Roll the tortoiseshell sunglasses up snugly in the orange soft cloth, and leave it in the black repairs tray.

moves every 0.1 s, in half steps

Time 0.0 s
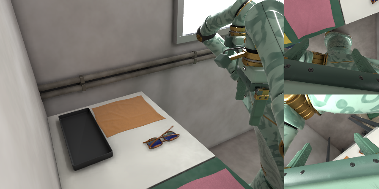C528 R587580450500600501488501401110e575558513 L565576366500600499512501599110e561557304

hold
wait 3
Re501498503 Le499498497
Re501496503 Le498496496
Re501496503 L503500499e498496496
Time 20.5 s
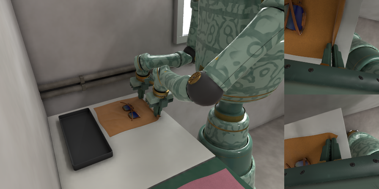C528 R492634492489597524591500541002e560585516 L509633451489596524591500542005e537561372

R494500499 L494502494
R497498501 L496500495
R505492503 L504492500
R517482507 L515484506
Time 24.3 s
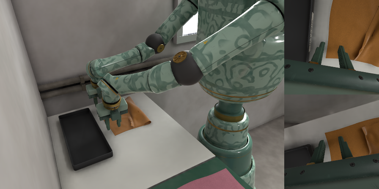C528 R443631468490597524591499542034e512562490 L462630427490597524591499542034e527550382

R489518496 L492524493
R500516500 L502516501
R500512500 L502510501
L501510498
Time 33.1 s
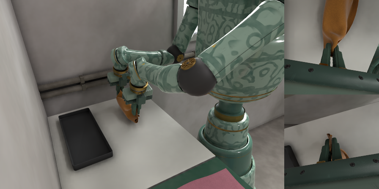C528 R465621478485597518590506543005e536580503 L484620437485597518590506543007e530551367

R427472439478496517500 L424472435478494517500
R419484432475494520500 L420486430476496518500
R414494429474494522500 L417494431476496518500
R412498428475494523500 L417498428476494521500
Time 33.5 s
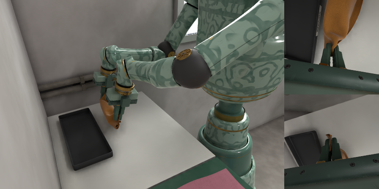C528 R447619463471596501586525544005e525574501 L466617422471596501586526544008e527545367

R412496428475494523500 L419500428476494521500
R412496428473494523500 L418500427474494522500
R415500432473494523500 L419502432474496522500
R424510440477496519500 L428512440478498517500
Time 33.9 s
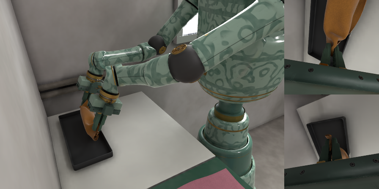C528 R428619448458589483579546541005e514566496 L448618407457589482579546540008e525544372

R434522450483498513500 L439524450484498512500
R446524462489500512500 L449526461490498510500
R470512480 L473514479494500506500
L494504494
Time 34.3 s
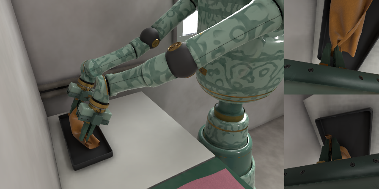C528 R419623441453585477576553538005e506555487 L439622400453585476576552538008e524545383

L502500501
R502500501
hold
R500504500 L502504501
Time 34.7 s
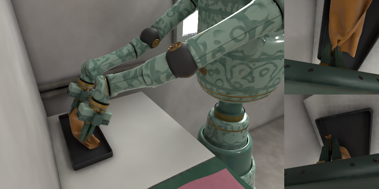C528 R419623441453585477576553538005e506555486 L439622400453585476576553538008e524545383

R503518502 L503518502
R505532503 L510532503
R509534505 L522532510
R511526504500500500517 L527524513500500500515
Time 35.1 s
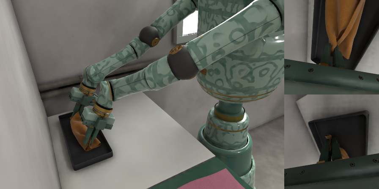C528 R420630442453585477576553538005e505553484 L442628401453585476576553538008e525548385

R506512501 L515510506
R497498498 L498496499
R495494497
R498496499
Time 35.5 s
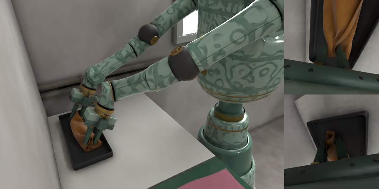C528 R420630442453585477576553538022e504550481 L442628402453585476576553538023e526549385

hold
hold
hold
hold
R507484504500500500503 L511484502499500502505e495490469
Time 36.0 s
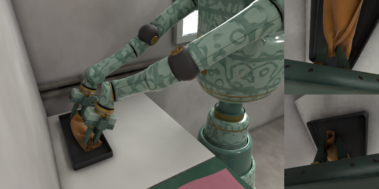C528 R420630442453585477576553538022e504550482 L443628402453585476576553538023e526549385

R517468510 L520468505
R523462516 L525462508500500500497
R529454522499500502505 L532454509
R541444533 L548444509500500500505
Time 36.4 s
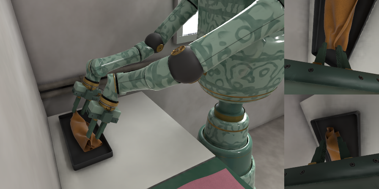C528 R424622445452585477576553538030e512564494 L448620403452585476576553537025e525545373

R554438543500498500505 L559438509500500500510
R558440548 L567438509e509478441
R559444550498500499505e538528562 L568442507500498500505e509478449
R558444552e536522558 L565444508e506480457
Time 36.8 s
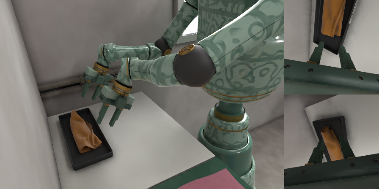C528 R436609455452584476576554537040e522573508 L462607405452584476576554538040e527541360

R546458541501500498500 L552458507
R521478519 L526478503
L507496500501500498500
hold
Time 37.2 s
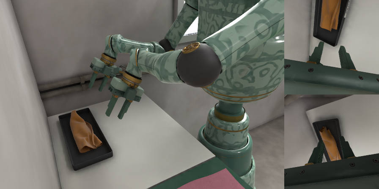C528 R442603460452585476576553537040e526575513 L469602405452585476576553538040e528539356

hold
hold
hold
hold
